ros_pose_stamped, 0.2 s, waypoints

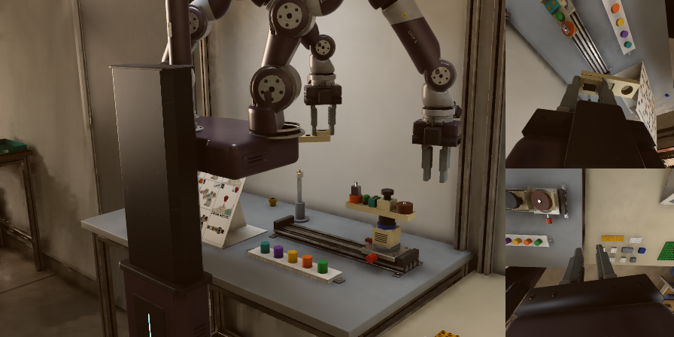R 250 -490 282, 0 0 -100, 22 -98 0, 25. L 320 -122 336, 1 1 -100, -73 68 1, 38. Base. Camera -913 -1080 623, 69 69 -24, 70 -71 -3
right_pose: {position: {x: 0.2503, y: -0.4904, z: 0.2819}, orientation: {x: 0.994, y: 0.110, z: 0.001, w: 0.001}}
right_gripper: {position: 0.0252}
left_pose: {position: {x: 0.3195, y: -0.1223, z: 0.3356}, orientation: {x: -0.397, y: 0.918, z: 0.005, w: 0.005}}
left_gripper: {position: 0.0375}
base: {forward: 0.0000, left: 0.0000, turn_left: 0.000}

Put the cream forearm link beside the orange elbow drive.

right_pose: {position: {x: 0.2501, y: -0.4905, z: 0.2818}, orientation: {x: 0.994, y: 0.110, z: 0.001, w: 0.000}}
left_pose: {position: {x: 0.3253, y: -0.1756, z: 0.3277}, orientation: {x: -0.227, y: 0.974, z: 0.001, w: 0.004}}
left_gripper: {position: 0.0276}
base: {forward: -0.0001, left: 0.0000, turn_left: 0.000}
